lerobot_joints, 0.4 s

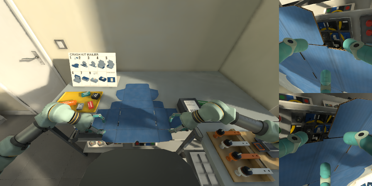R joints 49 66 -63 126 -117 71 138, 389 -203 877, 13 51 -85, 21 82 53, 59, tips 0 -38 147, 33 19 146, -32 19 147. L joints 21 58 -24 126 -127 94 123, 383 230 877, 14 -51 -85, -23 82 -53, 59, tips 0 38 147, 32 -19 147, -33 -19 146. Torso joints 366. Base. Head 0 42. Camera 107 0 1408, 74 0 -67, 0 -100 0
{"right_j1.pos": 49.0, "right_j2.pos": 66.2, "right_j3.pos": -63.0, "right_j4.pos": 126.4, "right_j5.pos": -117.1, "right_j6.pos": 70.7, "right_j7.pos": 137.9, "right_grip.pos": 42, "right_thumb_x.pos": 0.0, "right_thumb_y.pos": -37.9, "right_thumb_z.pos": 146.9, "right_index_x.pos": 32.6, "right_index_y.pos": 19.2, "right_index_z.pos": 146.2, "right_middle_x.pos": -32.5, "right_middle_y.pos": 18.6, "right_middle_z.pos": 146.6, "left_j1.pos": 20.6, "left_j2.pos": 58.3, "left_j3.pos": -24.0, "left_j4.pos": 126.1, "left_j5.pos": -127.3, "left_j6.pos": 94.1, "left_j7.pos": 123.1, "left_grip.pos": 42, "left_thumb_x.pos": 0.0, "left_thumb_y.pos": 37.8, "left_thumb_z.pos": 146.8, "left_index_x.pos": 32.2, "left_index_y.pos": -18.7, "left_index_z.pos": 146.6, "left_middle_x.pos": -33.0, "left_middle_y.pos": -18.6, "left_middle_z.pos": 146.5, "t1.pos": 366.2, "forward.pos": 0.0, "left.pos": 0.0, "turn_left.pos": 0.0, "pan.pos": 0.0, "tilt.pos": 42.0}

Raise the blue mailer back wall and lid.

{"right_j1.pos": 50.1, "right_j2.pos": 64.6, "right_j3.pos": -63.0, "right_j4.pos": 123.6, "right_j5.pos": -116.3, "right_j6.pos": 71.7, "right_j7.pos": 136.1, "right_grip.pos": 42, "right_thumb_x.pos": 0.0, "right_thumb_y.pos": -38.2, "right_thumb_z.pos": 146.5, "right_index_x.pos": 32.9, "right_index_y.pos": 19.3, "right_index_z.pos": 146.3, "right_middle_x.pos": -32.5, "right_middle_y.pos": 18.4, "right_middle_z.pos": 146.7, "left_j1.pos": 23.4, "left_j2.pos": 57.1, "left_j3.pos": -25.6, "left_j4.pos": 123.3, "left_j5.pos": -127.6, "left_j6.pos": 95.1, "left_j7.pos": 121.6, "left_grip.pos": 42, "left_thumb_x.pos": 0.0, "left_thumb_y.pos": 38.1, "left_thumb_z.pos": 147.2, "left_index_x.pos": 32.1, "left_index_y.pos": -18.6, "left_index_z.pos": 146.6, "left_middle_x.pos": -32.9, "left_middle_y.pos": -18.4, "left_middle_z.pos": 146.5, "t1.pos": 366.2, "forward.pos": 0.0, "left.pos": 0.0, "turn_left.pos": 0.0, "pan.pos": 0.0, "tilt.pos": 42.0}
